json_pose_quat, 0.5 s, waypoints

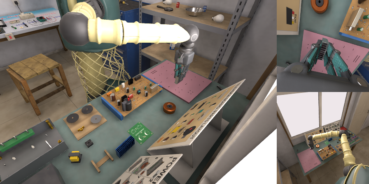R 711 -458 132, 1 0 -100, -84 55 -1, 17. Base. Camera 644 -1177 629, -18 71 -68, 97 24 0
{"arm": {"position": [0.711, -0.458, 0.132], "rotation": [0.004, -0.476, 0.879, -0.001], "gripper": 0.017}, "base": [0.000, 0.000, 0.000]}

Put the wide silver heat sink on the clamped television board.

{"arm": {"position": [0.551, -0.584, 0.131], "rotation": [0.000, -0.476, 0.879, 0.000], "gripper": 0.010}}
